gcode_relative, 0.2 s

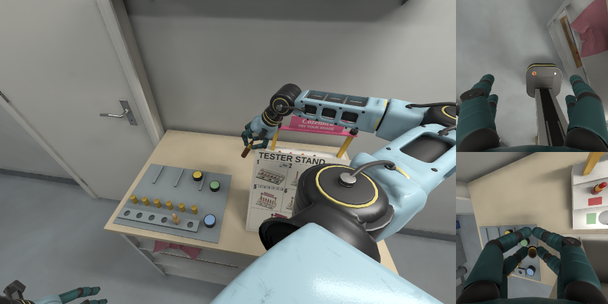R 358 -507 226, 42 -3 -91, -84 -38 -38, 0, tips 19 -8 129, 19 8 129, -19 14 131, -19 -13 131. L 383 149 119, 0 0 -100, 0 -100 0, 112, tips 19 66 131, 19 -66 131, -19 -66 131, -19 66 131. Base. Head -50 45. Camera 105 -65 666, 45 -55 -70, -77 -64 0

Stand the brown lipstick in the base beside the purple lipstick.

T1 G91 G1 X-39.7 Y-26.3 Z-0.1 A-4.2 B3.8 C-6.4 S0.0
